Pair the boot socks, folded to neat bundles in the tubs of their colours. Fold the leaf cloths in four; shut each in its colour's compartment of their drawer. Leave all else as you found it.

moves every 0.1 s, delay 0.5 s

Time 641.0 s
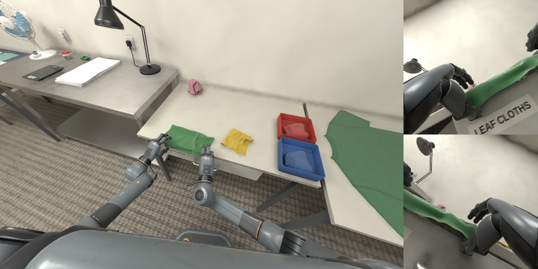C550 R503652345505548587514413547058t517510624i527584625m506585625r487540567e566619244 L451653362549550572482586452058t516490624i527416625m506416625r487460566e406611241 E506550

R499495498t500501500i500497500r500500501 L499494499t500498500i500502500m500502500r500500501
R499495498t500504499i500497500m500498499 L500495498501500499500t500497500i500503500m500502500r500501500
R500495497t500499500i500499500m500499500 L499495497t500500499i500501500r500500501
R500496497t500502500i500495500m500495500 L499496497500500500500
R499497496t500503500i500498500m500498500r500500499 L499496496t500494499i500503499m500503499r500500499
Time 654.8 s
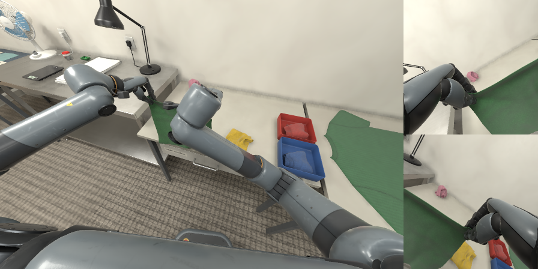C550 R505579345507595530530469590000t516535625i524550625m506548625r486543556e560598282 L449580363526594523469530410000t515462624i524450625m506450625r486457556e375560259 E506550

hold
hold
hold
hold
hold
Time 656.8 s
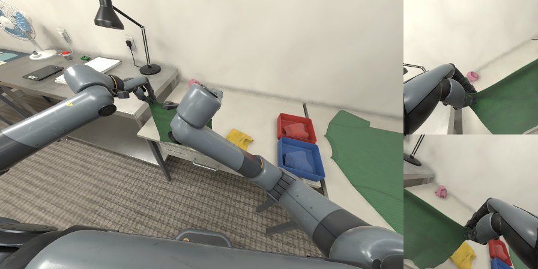C550 R505579345507595530530469590000t516535625i524550625m506548625r486543556e560598282 L449580363526594523469530410000t515462624i524450625m506450625r486457556e375560259 E506550

hold
hold
hold
hold
hold
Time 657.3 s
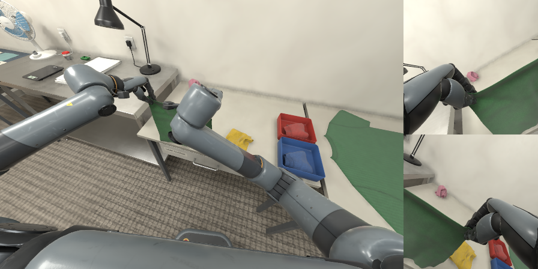C550 R505579345507595530530469590000t516535625i524550625m506548625r486543556e560598282 L449580363526594523469530410000t515462624i524450625m506450625r486457556e375560259 E506550

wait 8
R500503501499502500500 L501504502
R501508504499503499500 L502508504500499501500
R501512507499505499500 L502511507500499502500
R502514509499506499500 L503513509499499502500
R502513510499506499500 L504512511500500502500
R502511511499505499500 L504510512500500502500
R502509512499504499500 L504508513
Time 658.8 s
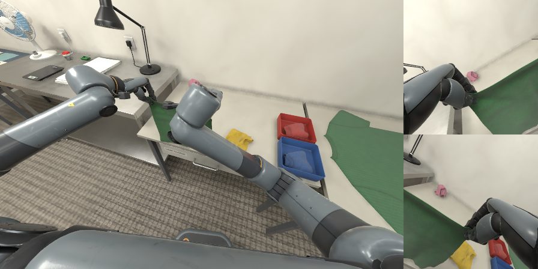C550 R505580345507595530531470590000t516535625i524550625m506548625r486543556e559598282 L449581364526594523469530410000t515462624i524450625m506450625r486457556e375561259 E506550

R503507513 L504506514
R504506515500501500500 L504506515
R505505517 L505505516
R504505517501501500500e504496504 L505505516
R504505516e503495505 L504505516
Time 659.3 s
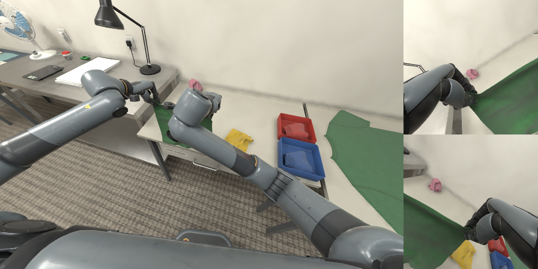C550 R506587350512596527539471587000t516535625i524550625m506548625r486543556e558598282 L451587369522595522469528409000t515462624i524450625m506450625r486457556e378565265 E506550

R504506516e503497503 L504506516
R504507515e502498502 L504507515501500500500
R504507514 L504507514
R505507514501499500500 L504507514
R505508514 L504508514501500499500
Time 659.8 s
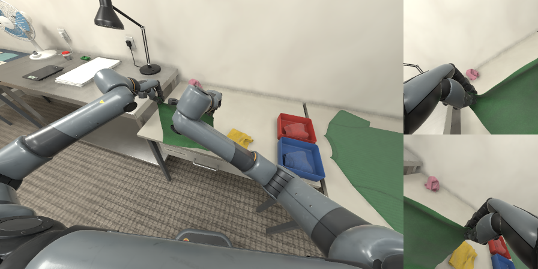C550 R508590359513595527541470586000t516536625i524550625m506548625r486543556e558597283 L453590378522595522469528409000t515462624i524450625m506450625r486457556e382569272 E506550

R504509514501499500500 L504509514502500499500
R504509514 L504509514
R504509513502499500500e509494504 L504509513
R504508512e512492505 L504508512501499500500
R504507510501499499500e509493504 L504507510
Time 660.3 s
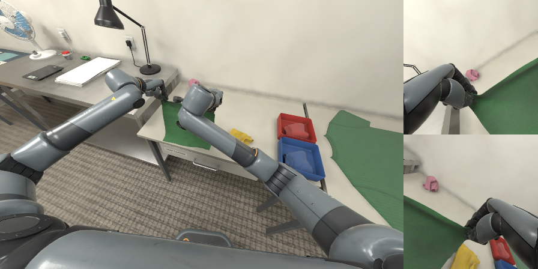C550 R511594367514595527541470586000t516536625i524550625m506548625r486543556e559595285 L455594386522595523469529409000t515462624i524450625m506450625r486457556e387572278 E506550

R503506507e505497502 L503506508501500500500
R502504505 L501504505
R501502503 L500502503
hold
hold
